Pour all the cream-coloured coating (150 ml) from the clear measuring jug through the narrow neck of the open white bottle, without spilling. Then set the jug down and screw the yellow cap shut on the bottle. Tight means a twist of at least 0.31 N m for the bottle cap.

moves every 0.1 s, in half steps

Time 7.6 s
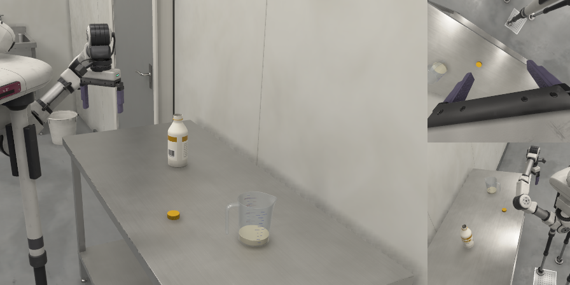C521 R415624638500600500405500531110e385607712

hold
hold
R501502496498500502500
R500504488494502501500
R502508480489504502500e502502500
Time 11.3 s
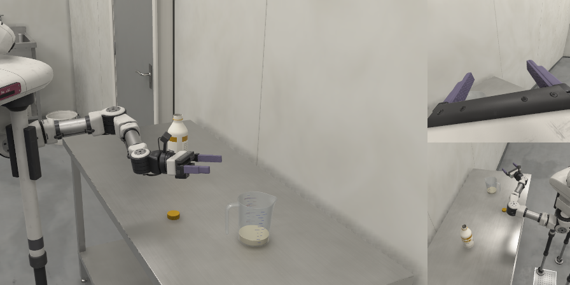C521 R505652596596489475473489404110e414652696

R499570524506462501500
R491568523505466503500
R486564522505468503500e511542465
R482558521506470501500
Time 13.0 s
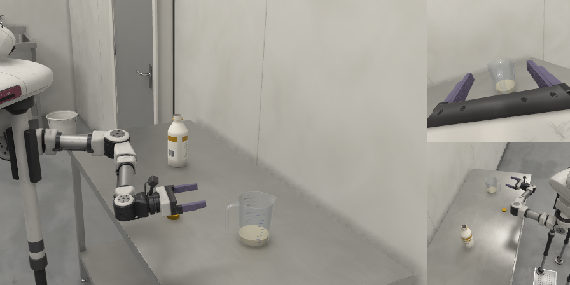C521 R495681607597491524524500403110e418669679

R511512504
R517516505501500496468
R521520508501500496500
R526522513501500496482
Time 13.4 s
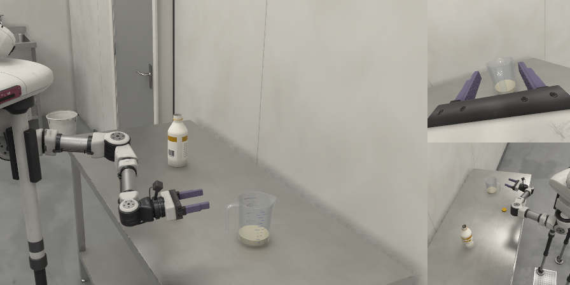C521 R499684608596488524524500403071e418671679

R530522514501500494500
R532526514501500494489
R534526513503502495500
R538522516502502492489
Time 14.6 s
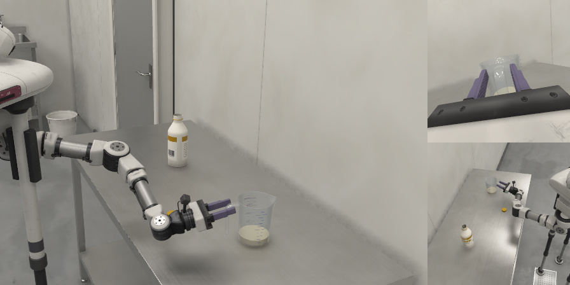C521 R520694616595477523524500403046e418678674

R516500503
R508500502
R502500500
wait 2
R500500500500500500460
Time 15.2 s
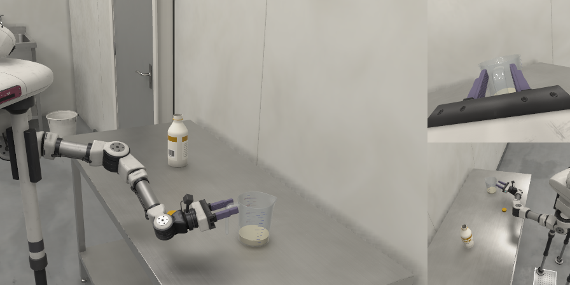C521 R522694616595478523524500403046e418678673

R500500500500500500460
R500500500500500500460
R500500500500500500460
hold
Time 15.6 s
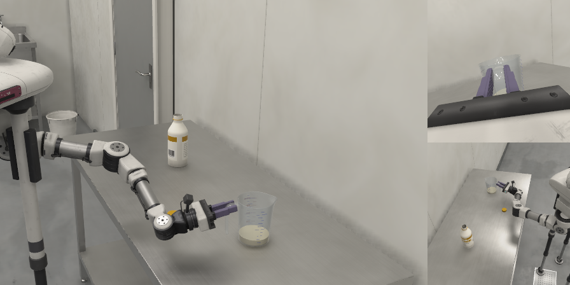C521 R522694616595478523524500403022e418678673

hold
hold
hold
hold
hold
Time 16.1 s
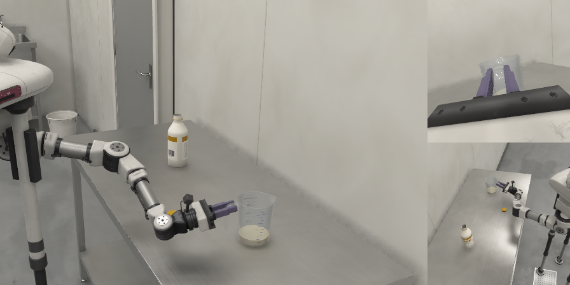C521 R522694616595478523524500403022e418678673

R500494500e500488498
R500482500e500476498
R500464500e500464498
R500450500e500454498
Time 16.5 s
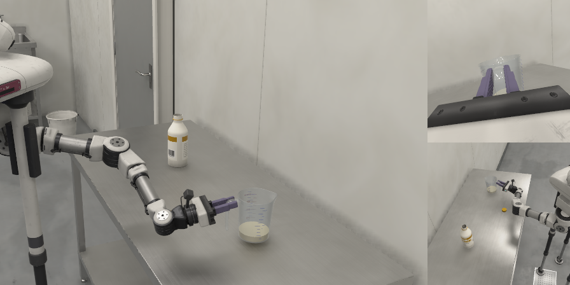C521 R522689616595479523524500403022e418673673

R500442500e500448500
R500446500501500496500e500450500
R500454500e500456498
R500468500e498468498
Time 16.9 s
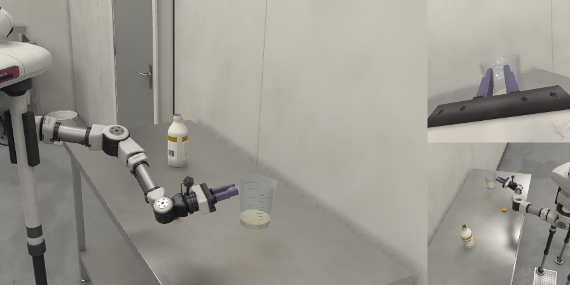C521 R522678616595478523524500403022e418663673

R500482500
hold
hold
hold
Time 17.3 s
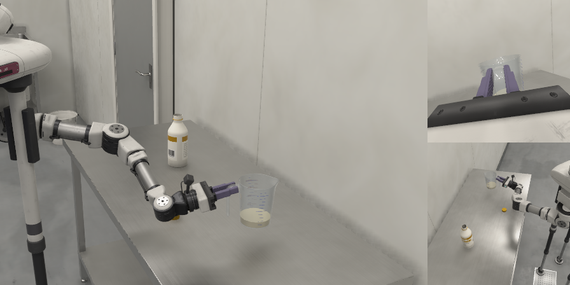C521 R522677616595478523524500403022e418661673

hold
R498496502
R497496504
R495496507
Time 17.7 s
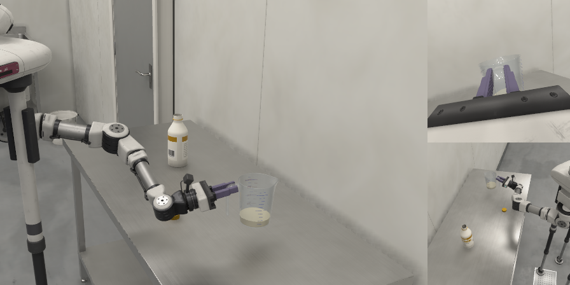C521 R521677617595478523524500403022e418661673

R492494509500498498500
R491494513
R489494516501498496500
R486490522501496496500
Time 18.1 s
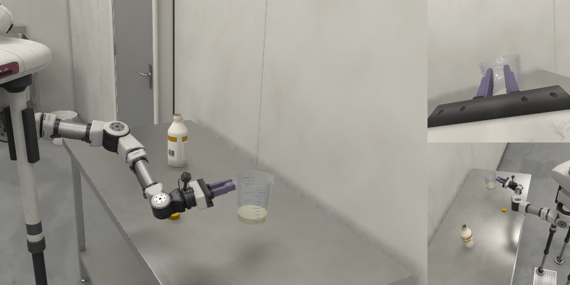C521 R519676620594477525525500403022e417660676

R485488524500496498500
R482486529500496498500
R477486532500496498500
R473486535500496498500
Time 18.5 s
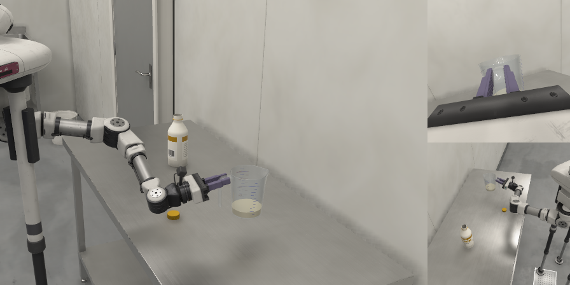C521 R515674626594478527528500404022e417659683

R470486539500496498500
R468486540500494498500e492484539
R467486542501494496500
R465486544501494496500
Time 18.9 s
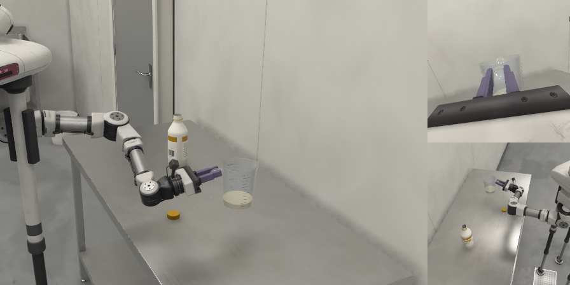C521 R508671635592477531532500405022e415656692

R462486548500494498500
R458488549500494498500
R455488552500492498500
R452488556500492498500
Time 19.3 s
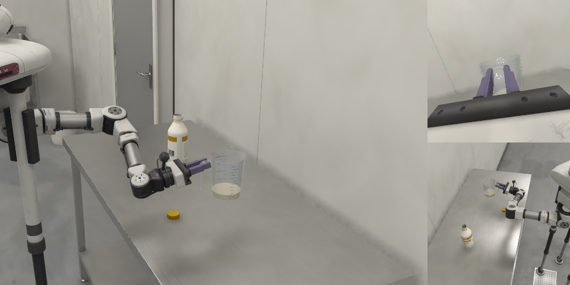C521 R498669646591478536537501407022e411654703

R452488558500492498500e476484550
R449486561500492498500
R448486565498492498500
R448486567498492500500
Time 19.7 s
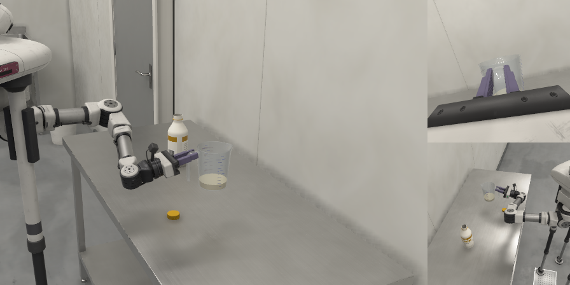C521 R487666660589479541542500409022e405651714

R448484569497492504500
R446484567497492505500e456476557
R446482567497492505500
R444480566497492505500
